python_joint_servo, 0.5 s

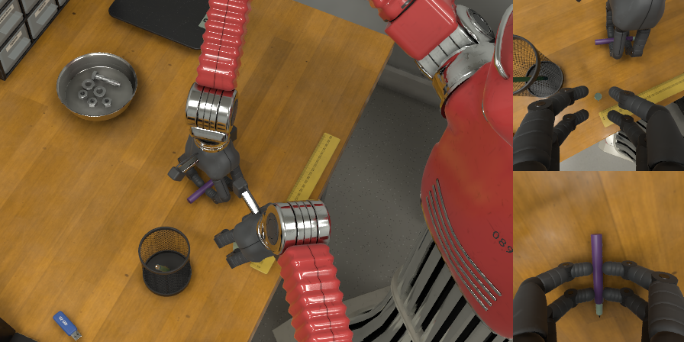R joints -45 132 23 123 -85 47 -57, 416 -308 -2, 0 0 -100, 42 -91 0, 9, tips 18 -13 131, 18 12 131, -18 12 131, -18 -13 131. L joints 87 11 -85 110 -110 71 -63, 415 -151 86, 14 -45 -88, -95 -30 0, 26, tips 18 21 147, 18 -21 147, -18 -21 147, -18 21 147. Torso joints 354. Camera 643 386 1257, -21 -47 -86, -94 34 4
right.servo_j([-0.782, 2.306, 0.403, 2.139, -1.480, 0.824, -1.001])
right.gripper.move(0.009)
right.move_thumb(0.018, -0.013, 0.131)
right.move_index(0.018, 0.012, 0.131)
right.move_middle(-0.018, 0.012, 0.131)
right.move_ring(-0.018, -0.013, 0.131)
left.servo_j([1.521, 0.195, -1.492, 1.924, -1.922, 1.231, -1.094])
left.gripper.move(0.026)
left.move_thumb(0.018, 0.021, 0.147)
left.move_index(0.018, -0.021, 0.147)
left.move_middle(-0.018, -0.021, 0.147)
left.move_ring(-0.018, 0.021, 0.147)
torso.move(0.354)

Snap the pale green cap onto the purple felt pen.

right.servo_j([-0.784, 2.306, 0.402, 2.139, -1.483, 0.822, -0.999])
right.gripper.move(0.000)
right.move_thumb(0.018, -0.006, 0.126)
right.move_index(0.018, 0.001, 0.124)
right.move_middle(-0.018, 0.001, 0.124)
right.move_ring(-0.018, 0.000, 0.124)
left.move_thumb(0.018, 0.020, 0.146)
left.move_index(0.018, -0.021, 0.146)
